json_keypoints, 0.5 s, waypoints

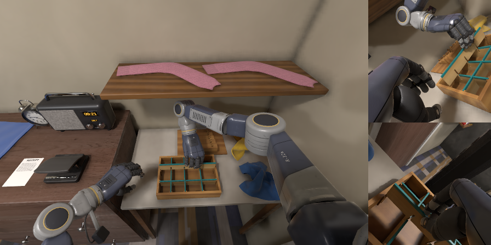R 454 -74 894, -14 0 -99, -96 -25 13, 0, tips 16 41 123, 21 55 126, 4 51 124, -13 47 121, -28 50 109. L 369 152 937, 37 -29 -88, -70 54 -47, 29, tips 15 -25 124, 21 -69 125, 4 -69 125, -12 -70 122, -28 -72 109. Base. Head -3 44. Camera 115 -4 1471, 71 -4 -70, -5 -100 0
{"right": {"points": [470.3, -74.3, 1012.5, 463.6, -71.9, 892.3, 444.4, -76.9, 894.9], "thumb": [16.0, 41.2, 123.4], "index": [20.6, 54.7, 125.8], "middle": [4.0, 51.5, 124.4], "ring": [-13.0, 47.4, 120.9], "little": [-27.7, 50.1, 108.9]}, "left": {"points": [324.1, 187.0, 1042.8, 351.7, 165.5, 925.4, 385.9, 138.9, 948.5], "thumb": [15.1, -25.0, 124.1], "index": [21.0, -69.1, 125.2], "middle": [4.1, -69.0, 125.3], "ring": [-12.5, -70.0, 121.7], "little": [-27.7, -71.8, 109.2]}, "base": [0.0, 0.0, 0.000], "head": [-0.054, 0.774]}

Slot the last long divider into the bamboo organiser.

{"right": {"points": [470.5, -73.8, 1006.6, 463.9, -71.4, 886.3, 444.6, -76.4, 889.0], "thumb": [14.0, 75.2, 104.4], "index": [18.6, 26.7, 109.8], "middle": [4.7, 43.5, 120.3], "ring": [-11.5, 41.8, 118.1], "little": [-27.4, 50.7, 108.9]}, "left": {"points": [324.0, 186.9, 1042.8, 351.6, 165.4, 925.4, 385.9, 138.7, 948.7], "thumb": [15.2, -24.7, 124.1], "index": [21.0, -69.3, 125.2], "middle": [4.1, -68.9, 125.4], "ring": [-12.5, -69.9, 121.7], "little": [-27.6, -71.7, 109.2]}, "base": [0.0, 0.1, 0.000]}
